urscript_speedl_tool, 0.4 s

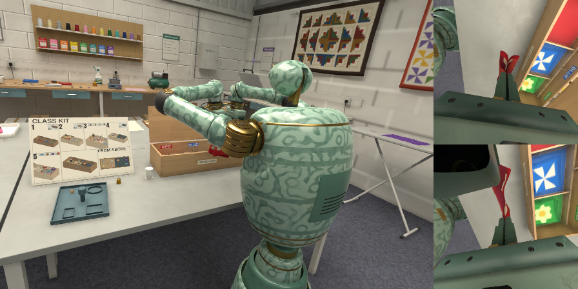R 112 310 1190, -5 100 -2, -51 0 86, 2. L 29 308 1138, 14 99 9, -52 0 86, 2. Base. Camera 1368, 3 31 95, 99 -10 0

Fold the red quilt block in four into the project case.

speedl(in_tool([0.000, 0.000, 0.000, 0.00, 0.00, 0.00]), a=5) # right
rq_move(255) # right
speedl(in_tool([0.000, 0.000, 0.000, 0.00, 0.00, 0.00]), a=5) # left
rq_move(255) # left
set_base([0.072, 0.272, 0.000])
